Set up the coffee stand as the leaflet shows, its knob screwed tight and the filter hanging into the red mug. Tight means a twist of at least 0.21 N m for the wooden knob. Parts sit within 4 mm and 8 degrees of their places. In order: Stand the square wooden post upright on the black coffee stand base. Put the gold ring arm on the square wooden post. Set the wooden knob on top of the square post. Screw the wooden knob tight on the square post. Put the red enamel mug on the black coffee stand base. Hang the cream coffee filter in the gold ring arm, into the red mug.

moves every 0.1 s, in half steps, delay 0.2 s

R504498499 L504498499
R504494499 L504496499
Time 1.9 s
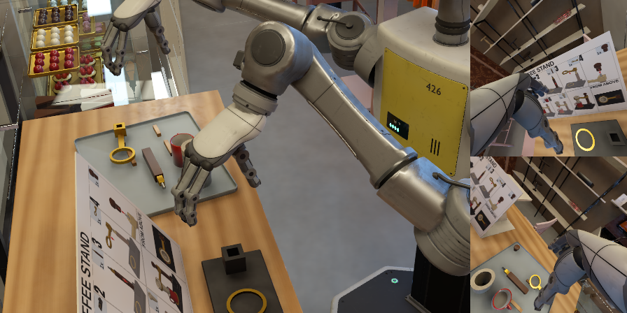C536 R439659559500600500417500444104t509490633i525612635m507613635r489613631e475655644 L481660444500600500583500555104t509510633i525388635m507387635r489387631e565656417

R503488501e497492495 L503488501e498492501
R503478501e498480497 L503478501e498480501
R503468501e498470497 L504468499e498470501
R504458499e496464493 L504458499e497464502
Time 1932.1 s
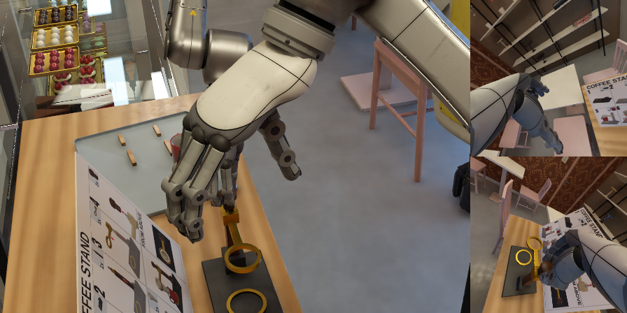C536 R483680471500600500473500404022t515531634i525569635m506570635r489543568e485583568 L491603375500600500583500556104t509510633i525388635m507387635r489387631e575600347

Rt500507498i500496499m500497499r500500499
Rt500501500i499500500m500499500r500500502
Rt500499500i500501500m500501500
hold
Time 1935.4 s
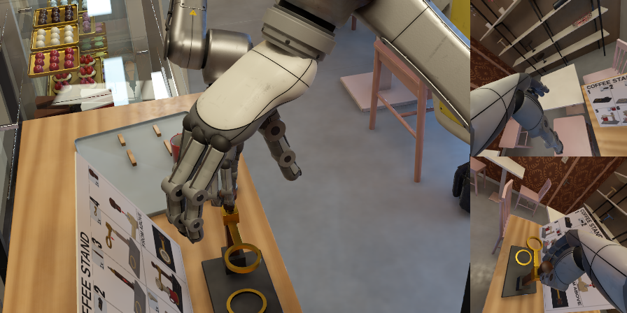C536 R483680471500600500473500404023t515530634i526569635m507569635r489544564e485583568 L491603374500600500583500556104t509510633i525388635m507387635r489387631e575600347

Ri500501500m500501499
Rt500499500i500501500m500501500
Rt499496500i500505500m500505500
Rt499495500i500505500m500506500r500500502
Rr500500504
Rt500499500i500502500m500502500r500500504
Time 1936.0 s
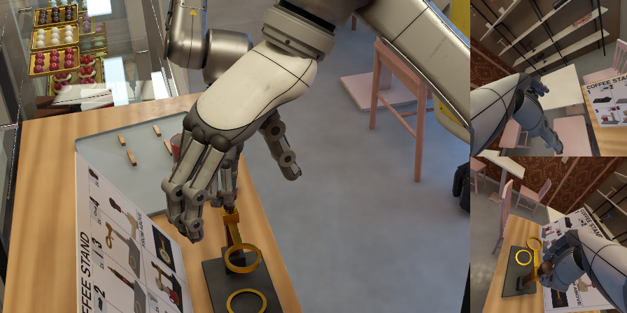C536 R483680471500600500473500404033t514526634i526574635m507575635r489543566e485583568 L491603374500600500583500556104t509510633i525388635m507387635r489387631e575600347

Rr500500503
hold
Rr500500501
hold
Rt501503500i500497500m500497500
Rt501505500i500495500m500495500
hold
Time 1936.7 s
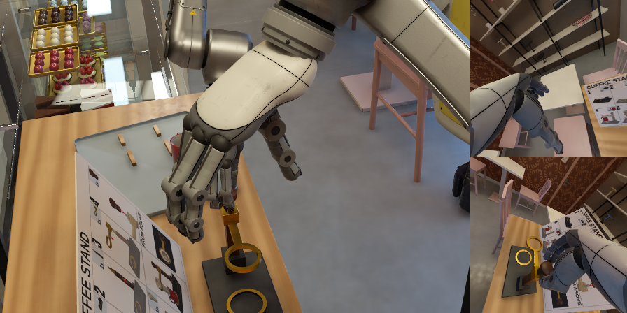C536 R483680471500600500473500404036t514525634i526576635m507577635r489543571e485583568 L491603374500600500583500556104t509510633i525388635m507387635r489387631e575600347

Rt501504500i500495500m500495500
Rt501503500m500496500
Rt500502500i500499500m500499500
Rt501511497i499496498m500496498r500500498
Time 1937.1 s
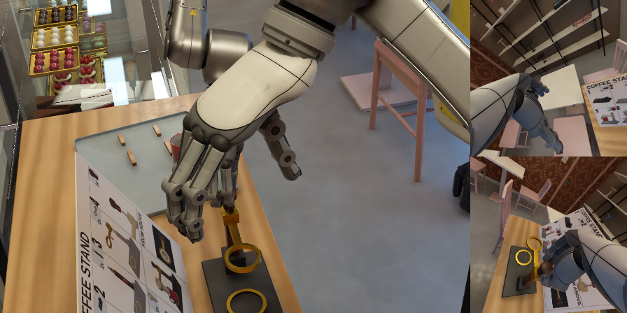C536 R483680471500600500473500404026t515529634i526570635m507571635r489543571e485583568 L491603375500600500583500556104t509510633i525388635m507387635r489387631e575600347

Rt502520494i498492497m499492496r500500497
Rt502522493i498491497m499491496r500500497
Rt502522493i499489497m499490496r500500497
Rt502522493r500500497
Rt501522493r500500497
Rt501522493r500500497
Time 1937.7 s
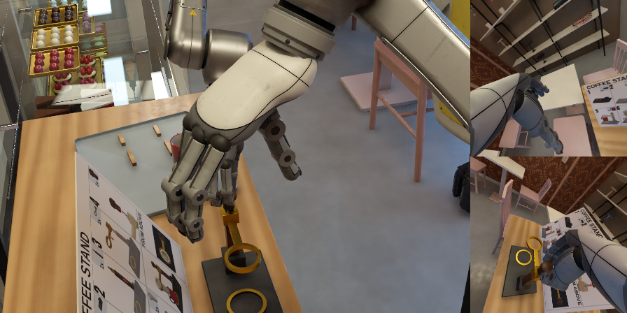C536 R483680471500600500473500404022t516532634i525569635m506570634r489543568e485583568 L491603375500600500583500556104t509510633i525388635m507387635r489387631e575600347

Rt501511497i499495499m500495499r500500499
Rt500500499i499500500m500500501r500500502
Rt500499500i500501500m500501500
hold
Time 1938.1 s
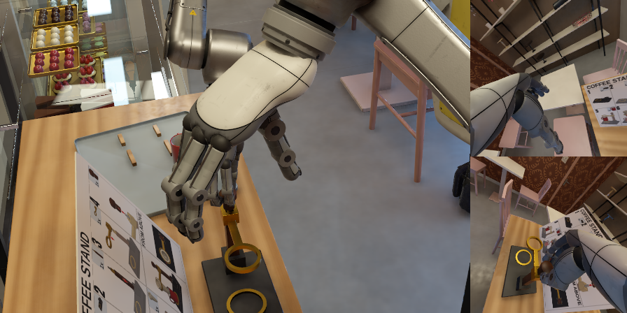C536 R483680471500600500473500404023t515531634i526569635m506570635r489543565e485583568 L491603375500600500583500556104t509510633i525388635m507387635r489387631e575600347

Rt500501500i500501500m500501499
Rt500500499i500501500m500502500
Rt500497500i500504500m500505500
Rt499496500m500504500
Rt500497500m500502500
Ri500502500m500501500r500500502
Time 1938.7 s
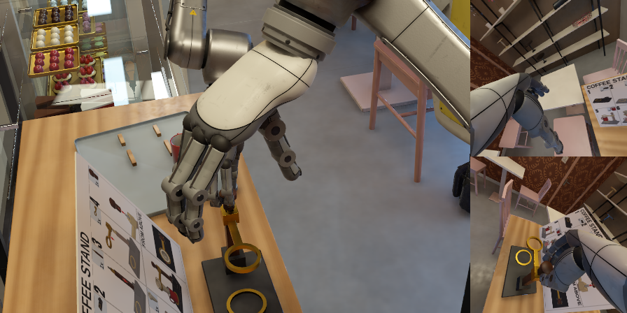C536 R483680471500600500473500404030t515528633i526573635m506574635r489543567e485583568 L491603375500600500583500556104t509510633i525388635m507387635r489387631e575600347

Rt500499500i500502500r500500503
Rm501501501r500500503
Rm501501501r500500503
hold
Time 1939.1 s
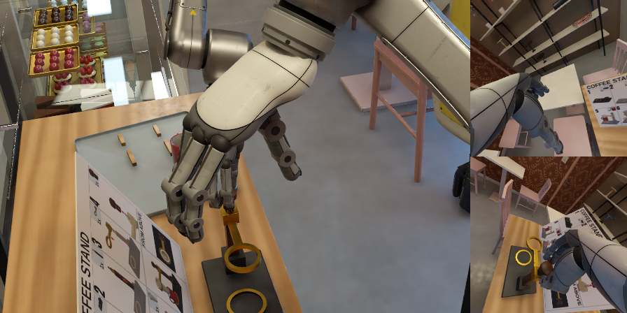C536 R483680471500600500473500404034t514525633i526576635m506575635r489543569e485583568 L491603374500600500583500556104t509510633i525388635m507387635r489387631e575600347

Rt500502501i500497501m500497500
Rt501504501i500496501m500495500
Ri500495500m500495500
Rt501505500i500495500m500495500
Rt500504499i499496499m500498499
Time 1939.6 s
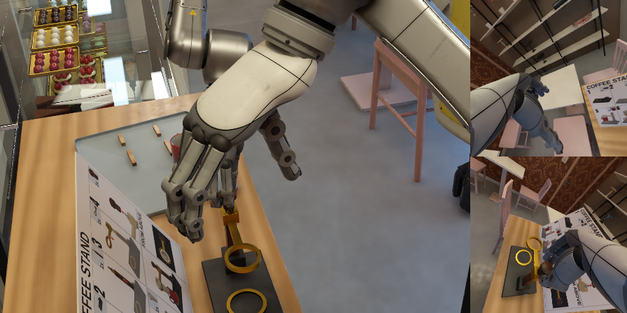C536 R483680471500600500473500404028t515528635i526572636m507572636r489543571e485583568 L491603374500600500583500556104t509510633i525388635m507387635r489387631e575600347

Rt501512497i499493498m500495498r500500498
Rt502519494i498491497m500492496r500500497
Rt501515496i499493498m500493497r500500497
Rt501514496r500500497
Rt501513496r500500497
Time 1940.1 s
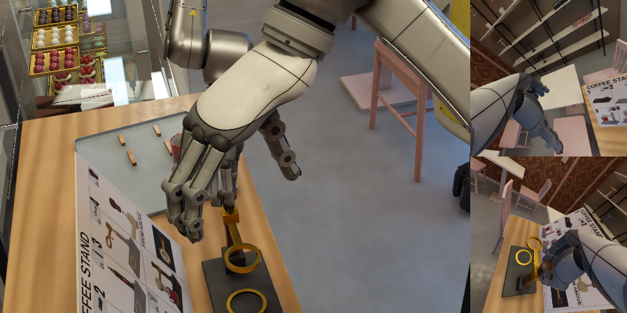C536 R483680471500600500473500404022t515531634i525569635m507570635r489543569e485583568 L491603375500600500583500556104t509510633i525388635m507387635r489387631e575600347

Rt501513496m499494498r500500497
Rt500512497r500500497
Rt500512497r500501497
Rt500506498i500497499m500497499r500500499
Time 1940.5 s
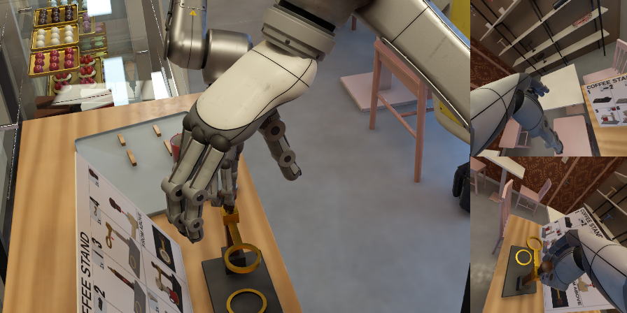C536 R483680471500600500473500404022t515531634i526569635m507570635r489543565e485583568 L491603375500600500583500556104t509510633i525388635m507387635r489387631e575600347

Rt500501500i500501500m501500500r500500502
Rt500499500m501501500
Rm500501500
Ri500501500m500501500
Rt500499500i500502500m500502500
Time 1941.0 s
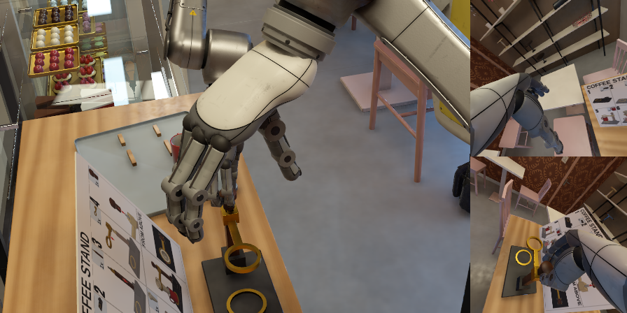C536 R483680471500600500473500404026t515529634i526570635m507571635r489544566e485583568 L491603374500600500583500556104t509510633i525388635m507387635r489387631e575600347

Rt499496500i500504500m500505500
Rm500504500
Ri500504500r500500501
Rt500499500m500501500r500500503
Rr500500504
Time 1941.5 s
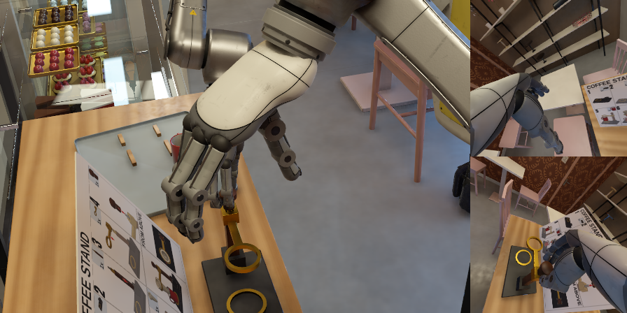C536 R483680471500600500473500404033t514526634i526574635m507575635r489544566e485583568 L491603374500600500583500556104t509510633i525388635m507387635r489387631e575600347

Ri500501500m500501500r500500504
hold
hold
Rt500503500i500497500m500497500
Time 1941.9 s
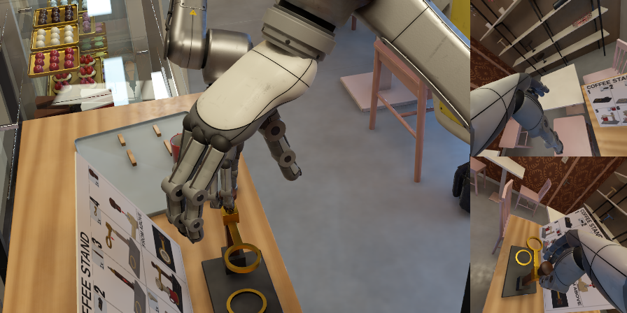C536 R483680471500600500473500404036t514525634i526576635m507577635r489544571e485583568 L491603374500600500583500556104t509510633i525388635m507387635r489387631e575600347

Rt501505500i500495500m500495500
hold
Rt501504500i500495500m500495500
Rt500499500i500499500m500499500
Rt500506498i499498499m500498499
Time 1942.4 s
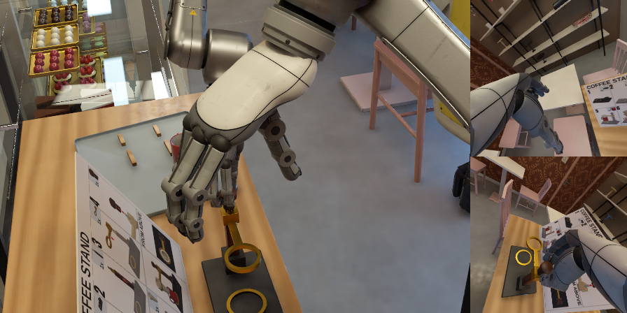C536 R483680471500600500473500404027t515529634i526572635m507572635r489544571e485583568 L491603375500600500583500556104t509510633i525388635m507387635r489387631e575600347

Rt501514496i499495498m500494497r500500497
Rt501513497m500495498
Rt501513497i499495499m500494498r500500497
Rt501514496i499494498r500500497
Rt501515496i499492498m499492498r500500497
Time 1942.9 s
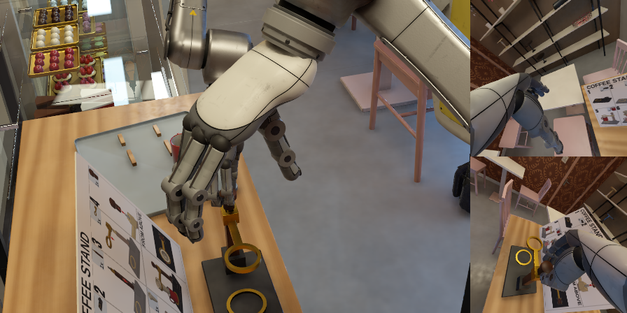C536 R483680471500600500473500404023t515531633i525570635m507570634r489544568e485583568 L491603375500600500583500556104t509510633i525388635m507387635r489387631e575600347

Rt501516496r500500497
Rt501516495r500501497
Rt500508498i499496499m500496499r500500499
Rt500500499i500501500m501501500r500500502
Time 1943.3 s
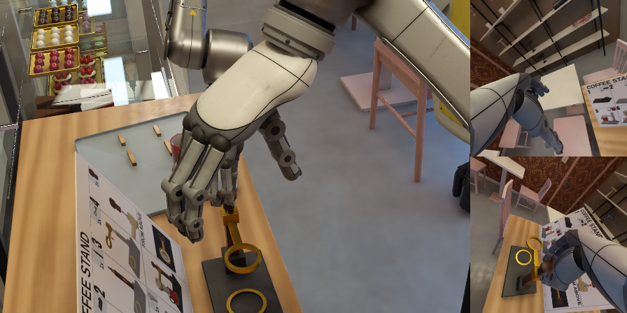C536 R483680471500600500473500404022t515531634i525569635m506570635r489544564e485583568 L491603374500600500583500556104t509510633i525388635m507387635r489387631e575600347

Rt500499500
Ri500501500m500502500
Rt500499500i500501500
Ri500502500m500502500
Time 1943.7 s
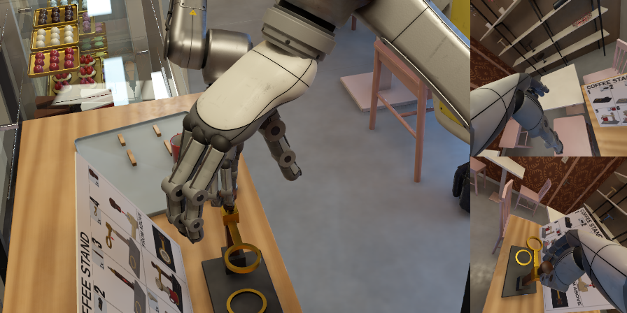C536 R483680471500600500473500404027t515529634i525571635m507572635r489544566e485583568 L491603374500600500583500556104t509510633i525388635m507387635r489387631e575600347

Rt500498500i500503500m500503500
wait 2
Rt500498500i500502500m500502500r500499502
Rr500499504
Ri500502500
Rt500499500m500501500r500500503
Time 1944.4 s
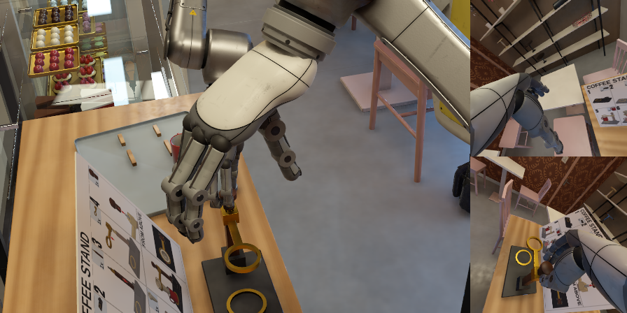C536 R483680471500600500473500404032t515527634i525574635m507575635r489543567e485583568 L491603374500600500583500556104t509510633i525388635m507387635r489387631e575600347

hold
Rt500502501i500498501m500497500
Rt500503501i500497501m500495500
Rt501504500i500496500
Rt501505500i500494500m500495500
